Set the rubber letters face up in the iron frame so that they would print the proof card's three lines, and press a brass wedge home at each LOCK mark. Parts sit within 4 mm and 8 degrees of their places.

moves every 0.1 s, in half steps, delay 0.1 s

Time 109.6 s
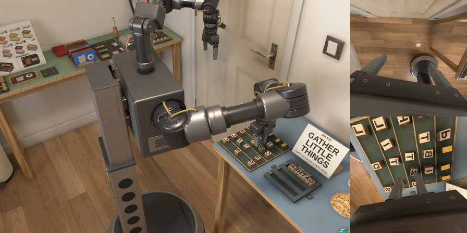C539 R577756516500600500585500553031e583657465 L537715649500600500536500407110e477639652

R412500581
R423502572
R440506558
R461508536
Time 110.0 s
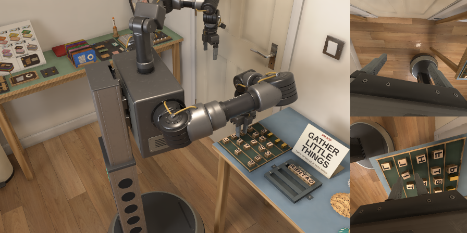C539 R560756532500600500585500553031e579659483 L537715649500600500536500407110e477639652

R482508516
R494506505
R500502500
hold
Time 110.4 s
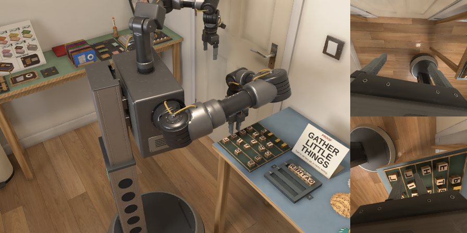C539 R557758535500600500585500553031e578660486 L537715649500600500536500407110e477639652

hold
hold
R500512498500498500500
R500526496500496500500
R500536496
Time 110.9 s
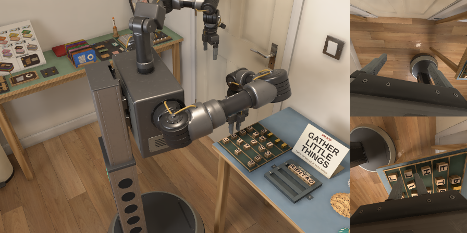C539 R557759535500600500584500554031e578662486 L537715649500600500536500407110e477639652

R500536498
R500528500
R498518500
R500508500
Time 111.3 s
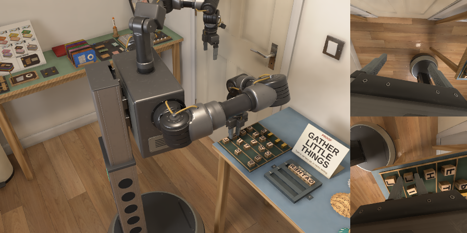C539 R557765535500600500584500554031e578666486 L537715649500600500536500407110e477639652

hold
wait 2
R500500500500500500469
hold
hold
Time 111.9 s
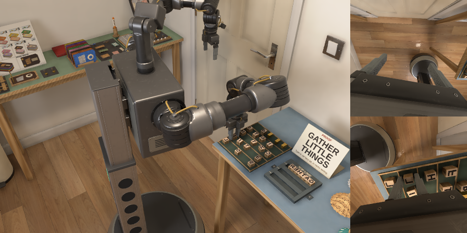C539 R557766535500600500584500554031e578667486 L537715649500600500536500407110e477639652

hold
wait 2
R500498500
R500494500
R500482500
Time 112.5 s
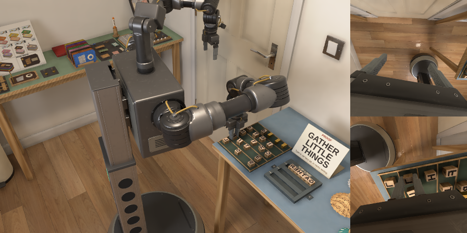C539 R557766535500600500584500554023e578666486 L537715649500600500536500407110e477639652

R500464498e499466494
R503452492
R512454483
R530468461
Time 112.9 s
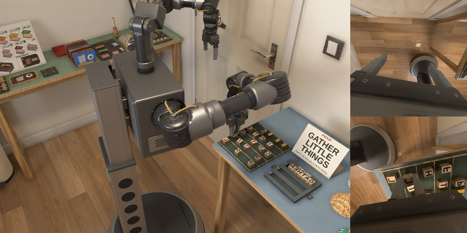C539 R557759534500600500584500554023e578659484 L537715649500600500536500407110e477639652

R551484432
R565496409
R572500400
R574500398
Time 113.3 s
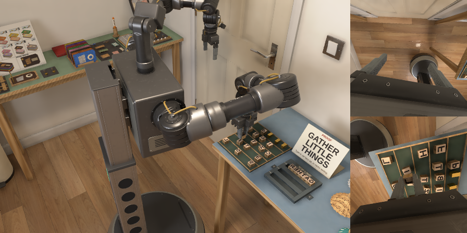C539 R568756519500600500584500554023e583657465 L537715649500600500536500407110e477639652

R574500398e510494397
R572500400498502500500e504490399
R574500398e498492402
R576500398
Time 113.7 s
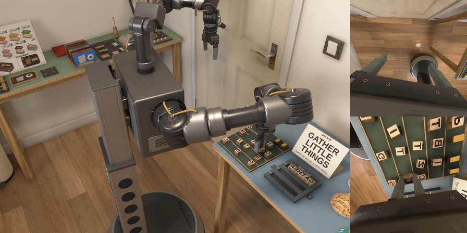C539 R583756498500600500584501554023e585656443 L537715649500600500536500407110e477639652

R576500398
R576500398
R574500400
R573500402500502498500
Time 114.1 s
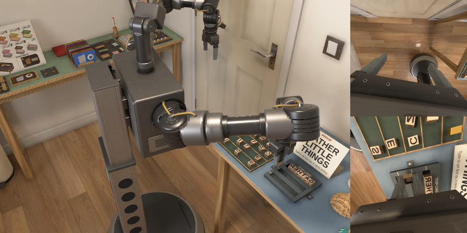C539 R599756477499600500584501554023e582656425 L537715649500600500536500407110e477639652

R571500404e483514435
R560500418e487516451
R540500442
R523502470
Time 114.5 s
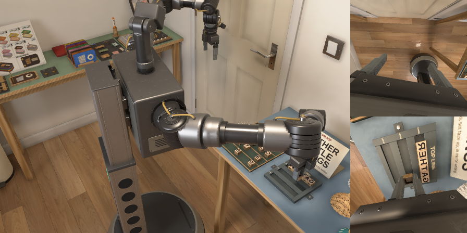C539 R612756459500600500585500553023e579659415 L537715649500600500536500407110e477639652

R509506489
R502508500
R500510500
R500508500
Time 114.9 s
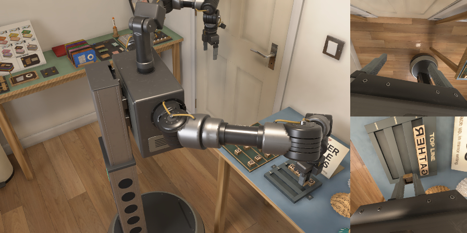C539 R614757457500600500585500553023e579660415 L537715649500600500536500407110e477639652

hold
hold
hold
R500510500
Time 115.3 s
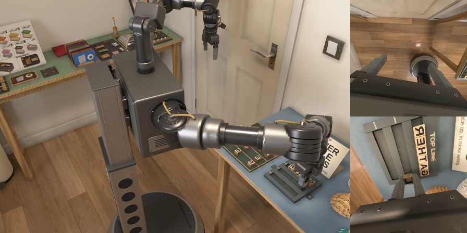C539 R614758456500600500585500553023e579660415 L537715649500600500536500407110e477639652

R500520500
R500526498
R500524500
R500522500
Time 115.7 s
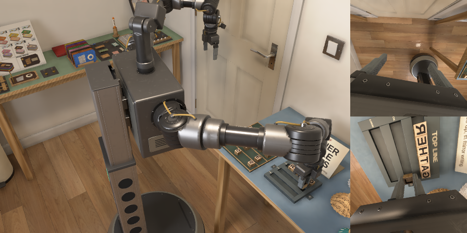C539 R614762456500600500585500553023e580663416 L537715649500600500536500407110e477639652

R500516500
R502510498
R502508496
hold
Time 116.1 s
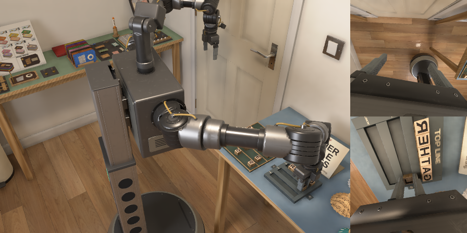C539 R615765456500600500585500553023e580664416 L537715649500600500536500407110e477639652

hold
hold
R500500500500500500514
R500500500500500500508
hold
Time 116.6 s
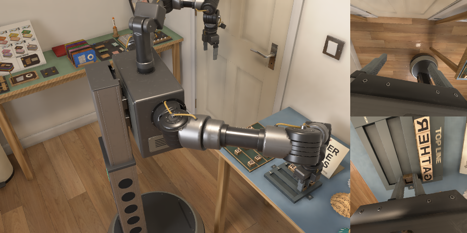C539 R615765456500600500585500553033e580665416 L537715649500600500536500407110e477639652

hold
hold
R500496500
R500490500
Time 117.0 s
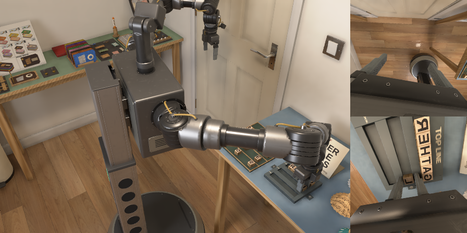C539 R615765456500600500585500553031e580665416 L537715649500600500536500407110e477639652

R500474500
R498458504
R492454525
R483462550500502500500
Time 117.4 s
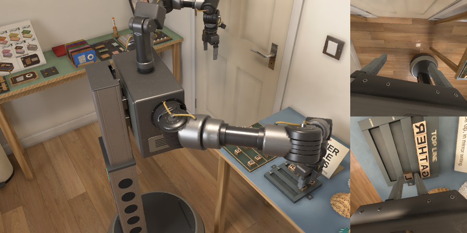C539 R614758458500600500585500553031e580661416 L537715649500600500536500407110e477639652

R474478583500504500500
R468494606500504500500
R464500620500504502500
R462500624500506502500e518496599
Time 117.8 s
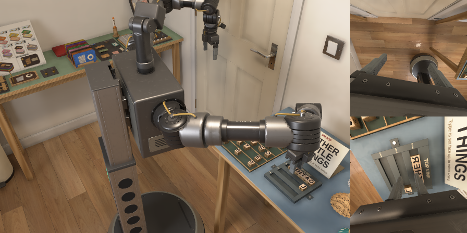C539 R608756478500600500586500551031e583660429 L537715649500600500536500407110e477639652

R462500624500506500500
R462500624500504500500
R464500620500504500500
R466500616502504500500
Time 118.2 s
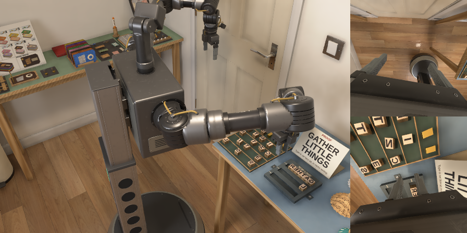C539 R601756503500600499588501547031e585660451 L537715649500600500536500407110e477639652

R471504595502504500500
R477508571500504500500
R488508537
R495506515
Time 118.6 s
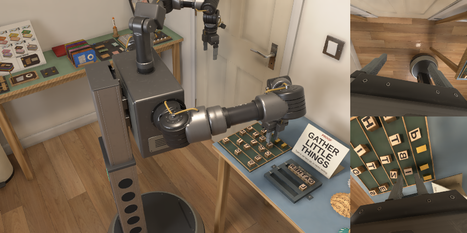C539 R596757519500600499589501545031e584662465 L537715649500600500536500407110e477639652

R500504502
hold
hold
hold
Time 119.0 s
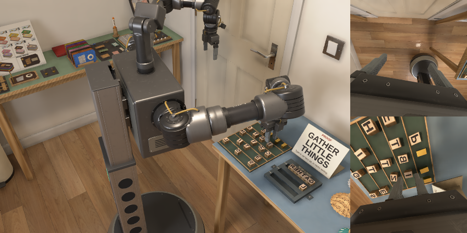C539 R596757519500600499589500545031e584662465 L537715649500600500536500407110e477639652

R500512498
R500526496
R500536496
R500534500502502500500
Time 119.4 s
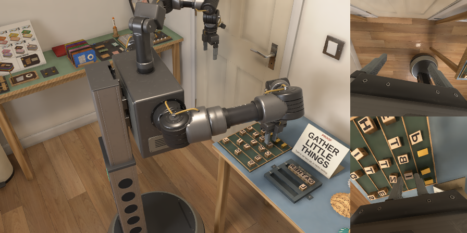C539 R596762519500600499589500545031e584665466 L537715649500600500536500407110e477639652

R498528502
R500518500
R500508500
hold
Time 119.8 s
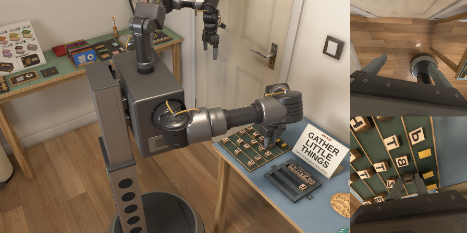C539 R596766519500600500590500544031e585669466 L537715649500600500536500407110e477639652

hold
R500500500500500500469
hold
hold
hold
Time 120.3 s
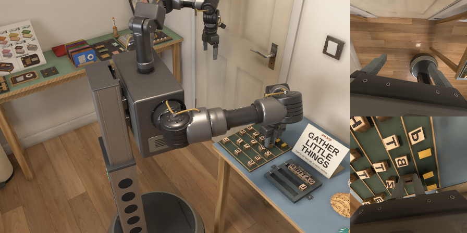C539 R596766519500600500590500544023e585669466 L537715649500600500536500407110e477639652

hold
R498496500
R498490500
R500472500
R502456496
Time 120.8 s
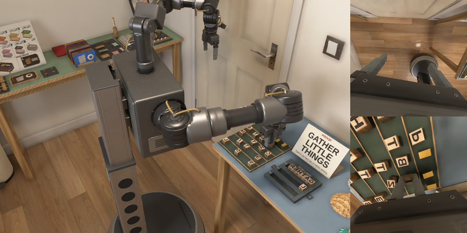C539 R596764519500600500590500544023e585667465 L537715649500600500536500407110e477639652

R505452485500498500500
R509460467
R517476434500496500500
R527492405500496500500
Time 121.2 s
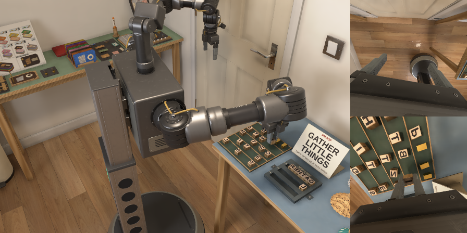C539 R598756512500600500589500546023e585661458 L537715649500600500536500407110e477639652

R531500386500496500500
R532500382498494500500
R532500380498494500500e492490402
R532500382500494500500e487490407
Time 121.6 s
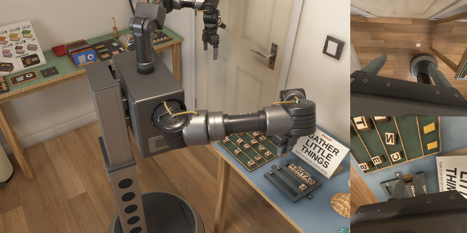C539 R604756488500600500587500549023e585660437 L537715649500600500536500407110e477639652

R533500384500494500500
R531502386
R527504405500496500500
R519508430
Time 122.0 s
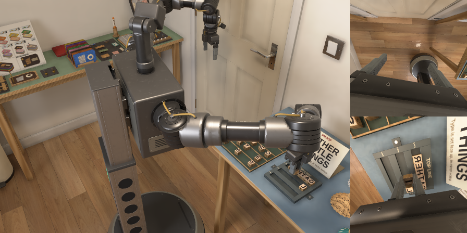C539 R610756466500600500585500552023e581659419 L537715649500600500536500407110e477639652

R510510463498498500500
R505508487
R500506498
hold
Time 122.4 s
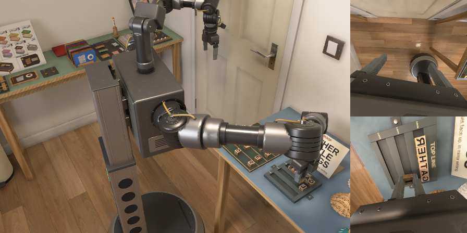C539 R612758461500600500585500553023e580660417 L537715649500600500536500407110e477639652

hold
hold
R500508500
R500518502
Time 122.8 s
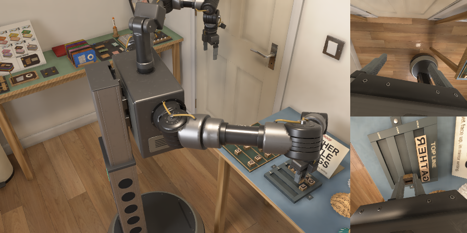C539 R612758461500600500585500553023e580661417 L537715649500600500536500407110e477639652

R500526502
R500526500
R500522498
R500516498
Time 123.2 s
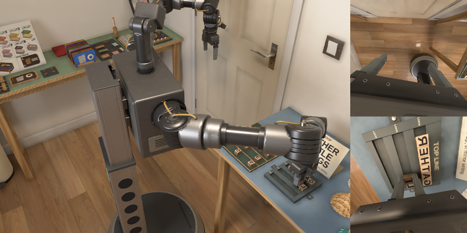C539 R612764461500600500585500553023e581664418 L537715649500600500536500407110e477639652

R500512498
R502508498
hold
hold
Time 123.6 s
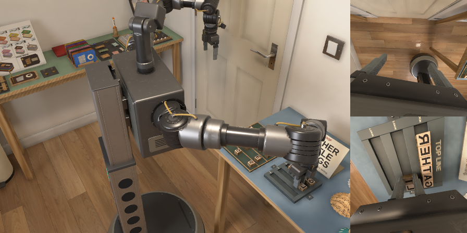C539 R612765460500600500585500553023e581665418 L537715649500600500536500407110e477639652

hold
R500500500500500500514
R500500500500500500508
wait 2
R500498500
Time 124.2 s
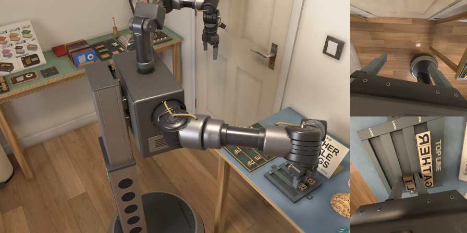C539 R612765460500600500585500553031e581665418 L537715649500600500536500407110e477639652

R500494500
R500482500
R500464500
R493456513
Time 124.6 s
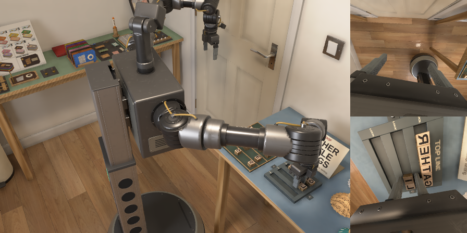C539 R612763460500600500585500553031e581663417 L537715649500600500536500407110e477639652

R486458536
R475472567
R466486598500500500500e517486567
R458498617e519490587
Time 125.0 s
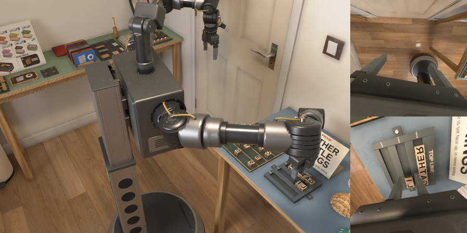C539 R608756470500600500585500553031e582659424 L537715649500600500536500407110e477639652

R454500625e518496599
R452500625
R452498625
R452500621502502500500
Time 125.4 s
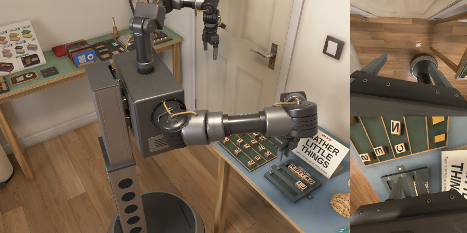C539 R599756495500600500585500553031e585659446 L537715649500600500536500407110e477639652

R452500625
R454500625
R454500623500500500500
R459502607
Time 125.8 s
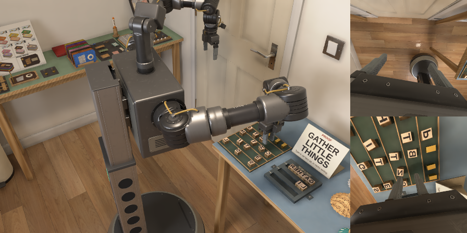C539 R590756521500600500585500552031e583661469 L537715649500600500536500407110e477639652

R466506584
R479508554
R490508525
R499506506
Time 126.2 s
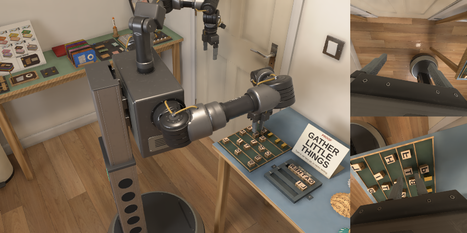C539 R584757537500600500585500552031e580663482 L537715649500600500536500407110e477639652

hold
hold
hold
R500512500
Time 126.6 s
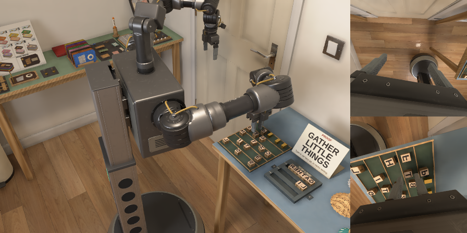C539 R584758537500600500585500552031e580663481 L537715649500600500536500407110e477639652

R500524500
R498534498
R500536498
R500528498
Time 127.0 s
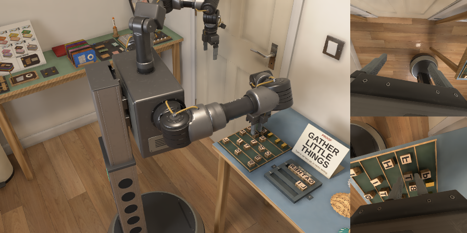C539 R583764537500600500585500552031e580668482 L537715649500600500536500407110e477639652

R500518500
hold
hold
R500500500
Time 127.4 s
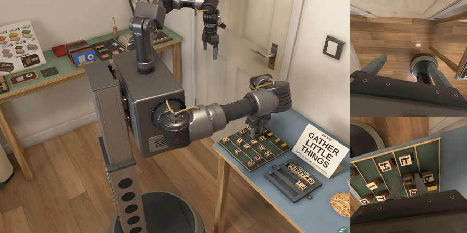C539 R584766537500600500585500552031e580669482 L537715649500600500536500407110e477639652

hold
R500500500500500500469
hold
hold
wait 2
